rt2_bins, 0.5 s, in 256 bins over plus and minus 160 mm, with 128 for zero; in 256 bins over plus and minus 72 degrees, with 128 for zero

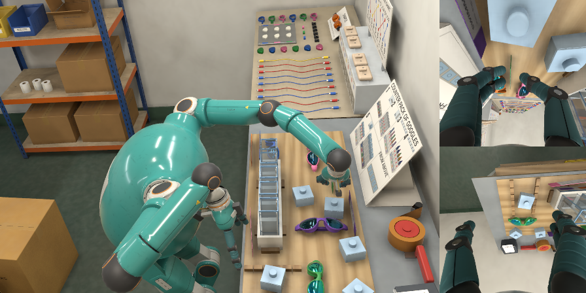R 298 -386 267, 25 0 -97, 0 100 0, 126, tips 0 -75 146, 12 74 147, -12 74 147. L 587 39 85, 0 52 -85, -100 -1 -1, 22, tips 0 20 145, 12 -19 146, -12 -19 146. Base. Camera 421 -1213 1220, -13 79 -60, 99 9 -11

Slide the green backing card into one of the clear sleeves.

0 128 128 128 128 128 128 0 128 128 128 128 128 128 128 128 128 130 147 100 129 128 128 213 128 127 128 128 130 128 128 129 128 128 128 128
